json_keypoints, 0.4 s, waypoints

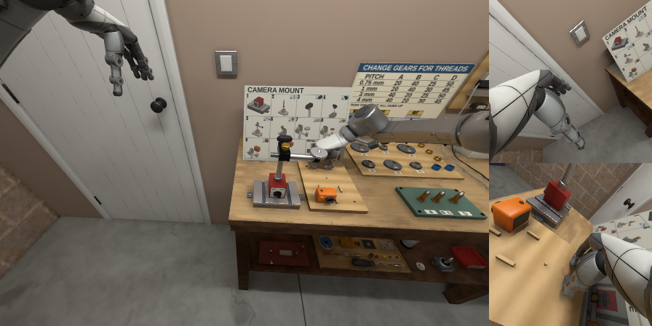R 692 -259 10, 0 0 -100, 1 100 0, 11, tips 16 31 122, 18 69 124, 7 47 73, -11 44 65. L 586 292 354, 0 0 -100, -100 0 0, 104, tips 9 10 133, 25 -112 135, 7 -113 135, -11 -113 131. Base. Camera 141 5 484, 77 4 -64, 5 -100 0
{"right": {"points": [691.2, -259.0, 130.2, 691.6, -274.7, 10.3, 691.8, -243.8, 10.2], "thumb": [16.5, 31.1, 122.1], "index": [17.9, 69.1, 123.7], "middle": [7.1, 47.2, 72.6], "ring": [-10.7, 44.4, 64.8]}, "left": {"points": [586.0, 291.7, 473.8, 523.9, 291.7, 353.9, 647.6, 291.8, 353.6], "thumb": [8.8, 9.9, 133.1], "index": [24.9, -112.5, 134.8], "middle": [6.5, -112.6, 135.3], "ring": [-11.4, -113.2, 131.3]}, "base": [0.0, 0.0, 0.000]}

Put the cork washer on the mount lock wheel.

{"right": {"points": [690.9, -259.9, 135.1, 691.3, -270.1, 15.1, 691.4, -250.1, 15.1], "thumb": [16.5, 34.1, 121.0], "index": [18.2, 64.6, 121.9], "middle": [7.1, 47.2, 72.0], "ring": [-10.7, 44.8, 64.2]}, "left": {"points": [586.2, 291.8, 473.8, 524.1, 291.6, 353.9, 647.8, 291.6, 353.6]}}
